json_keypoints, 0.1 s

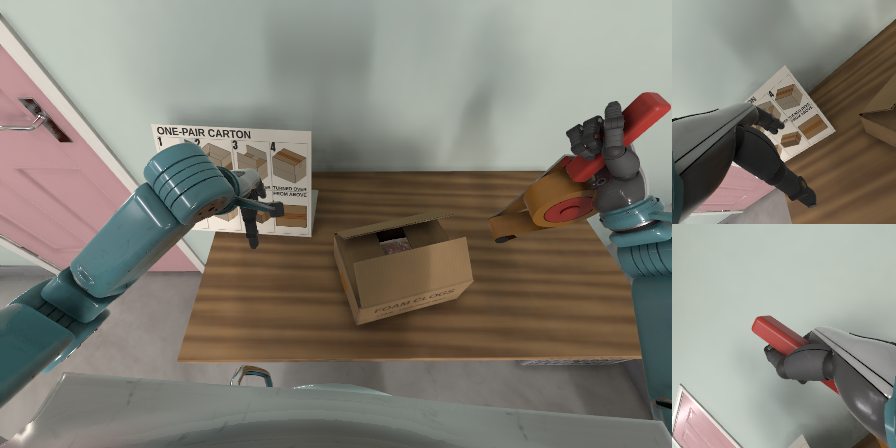R 456 -292 1262, 19 91 37, 94 -27 20, 0, tips 53 68 96, 20 39 72, 6 39 67. L 411 179 1081, 1 -1 -100, -99 -14 0, 96, tips 15 12 123, 21 -104 125, 4 -106 126. Base. Head 4 54. Camera 102 8 1496, 59 4 -81, 7 -100 0
{"right": {"points": [433.8, -400.9, 1217.6, 447.0, -289.0, 1260.2, 465.8, -294.5, 1264.1], "thumb": [53.0, 67.5, 95.8], "index": [19.8, 39.1, 72.0], "middle": [6.2, 39.0, 66.9]}, "left": {"points": [410.6, 180.2, 1200.6, 354.0, 171.0, 1080.3, 468.8, 187.4, 1080.9], "thumb": [15.3, 11.9, 123.1], "index": [21.2, -103.9, 124.9], "middle": [3.8, -106.4, 125.7]}, "base": [0.0, 0.0, 0.000], "head": [0.070, 0.942]}

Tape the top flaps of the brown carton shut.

{"right": {"points": [433.7, -403.1, 1218.6, 447.0, -290.9, 1260.1, 465.8, -296.4, 1264.1], "thumb": [47.9, 81.6, 86.1], "index": [19.1, 37.4, 68.7], "middle": [7.3, 41.1, 57.6]}, "left": {"points": [411.0, 178.1, 1200.7, 354.2, 169.2, 1080.5, 469.0, 185.6, 1081.0], "thumb": [15.2, 11.9, 123.4], "index": [21.3, -105.9, 124.7], "middle": [3.8, -106.6, 125.7]}, "base": [-4.7, 18.6, 0.015], "head": [0.068, 0.943]}
